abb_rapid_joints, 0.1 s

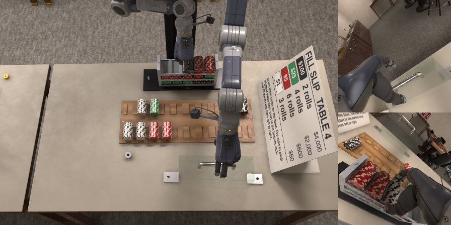R joints -16 -8 -50 111 -39 -87 60, 273 31 131, 0 0 -100, 100 1 0, 65, tips 16 8 124, 24 87 125, 6 87 126, -10 43 56, -22 42 51. L joints -7 59 0 44 -4 -67 7, 726 124 243, 0 0 -100, -100 2 0, 82, tips 15 2 124, 23 -95 125, 7 -95 125, -10 -40 65, -21 -39 59. Torso joints 754. Base. Camera 1061 -5 1303, -43 -3 -90, -1 100 -3
T_ROB_R: MoveAbsJ [-15.7,-8.3,-50.3,111.0,-39.3,-87.2,59.8], vmax, fine, tool0;
T_ROB_R: g_MoveTo 64.9;
T_ROB_R: Set_thumb [15.7,7.5,124.1];
T_ROB_R: Set_index [23.9,87.4,125.3];
T_ROB_R: Set_middle [6.2,87.5,125.6];
T_ROB_R: Set_ring [-10.2,43.1,55.9];
T_ROB_R: Set_little [-21.7,41.6,50.7];
T_ROB_L: MoveAbsJ [-7.3,59.1,-0.2,44.2,-3.8,-66.6,6.8], vmax, fine, tool0;
T_ROB_L: g_MoveTo 81.6;
T_ROB_L: Set_thumb [15.1,1.7,124.5];
T_ROB_L: Set_index [23.5,-95.0,125.4];
T_ROB_L: Set_middle [6.5,-94.9,125.3];
T_ROB_L: Set_ring [-9.5,-40.0,65.5];
T_ROB_L: Set_little [-21.1,-39.0,59.3];
Set_torso [753.5];
Set_base [0.0,0.0,0.0];

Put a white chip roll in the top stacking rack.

T_ROB_R: MoveAbsJ [-15.6,-8.4,-50.2,111.0,-39.3,-87.1,59.7], vmax, fine, tool0;
T_ROB_R: g_MoveTo 73.2;
T_ROB_R: Set_thumb [15.7,0.6,124.1];
T_ROB_R: Set_index [23.9,94.4,125.3];
T_ROB_R: Set_middle [6.2,94.5,125.7];
T_ROB_R: Set_ring [-10.3,43.2,57.3];
T_ROB_R: Set_little [-21.0,41.0,51.5];
T_ROB_L: g_MoveTo 81.7;
T_ROB_L: Set_thumb [15.2,1.2,124.5];
T_ROB_L: Set_index [23.4,-95.1,125.4];
T_ROB_L: Set_middle [6.5,-94.8,125.2];
T_ROB_L: Set_ring [-9.6,-40.1,65.3];
T_ROB_L: Set_little [-20.9,-39.2,58.5];
Set_base [-0.2,0.0,0.0];
